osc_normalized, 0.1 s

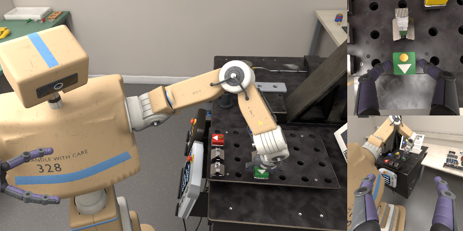R 289 -5 1324, -13 92 -37, 99 12 -6, 126, tips 0 -74 146, 0 74 147. L 174 638 983, -38 16 -91, 39 92 0, 59, tips 0 38 146, 0 -38 147. Base. Camera 797 168 1827, -76 18 -62, 27 96 -5

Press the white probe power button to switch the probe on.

[0.000, 0.000, 0.000, 0.000, 0.000, 0.000, -1.00, 0.000, 0.000, 0.000, 0.000, 0.000, 0.000, 0.000, 0.000, 0.000, 0.000, 0.000, 0.000, -0.05, 0.000, 0.000, 0.000, 0.000, 0.012, 0.001, 0.000, 0.000, 0.000]
